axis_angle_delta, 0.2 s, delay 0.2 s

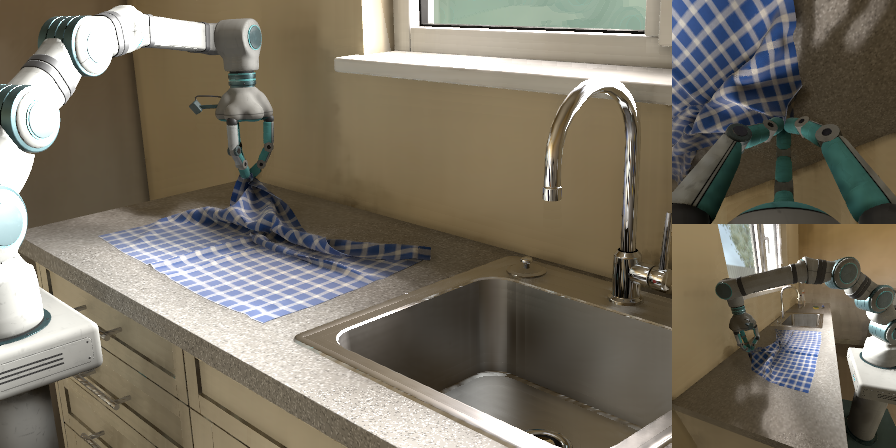R 661 208 103, -6 -6 -100, 90 43 -8, 1, tips 0 -10 180, 8 6 179, -10 5 180. Camera -367 -1386 538, 60 75 -29, 77 -63 -5

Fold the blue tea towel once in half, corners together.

position: 5.6 6.7 -3.2; rotation: -0.04 -0.78 0.62 12.1; gripper: 3.0; thumb: 0.0 2.9 -1.9; index: -3.2 -1.9 -2.8; middle: 3.5 -1.9 -2.9
